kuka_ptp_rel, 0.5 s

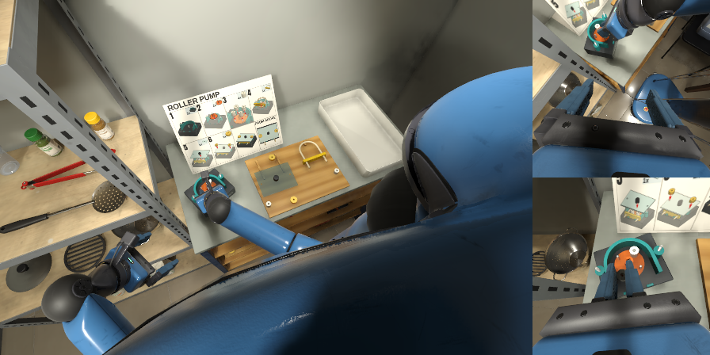R joints -33 -3 93 -25 -50 -144, 517 -18 107, 71 8 -70, 11 -99 0, 18. L joints 14 -23 141 33 -102 107, 336 155 255, 32 -48 -82, -92 -36 -15, 94. Torso joints 845. Camera 87 -31 912, 41 -22 -88, -48 -88 0

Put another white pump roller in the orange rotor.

R: PTP_REL {A1 1.19, A2 1.18, A3 -2.20, A4 1.44, A5 1.68, A6 -1.35}
R: GRIP(0.0)
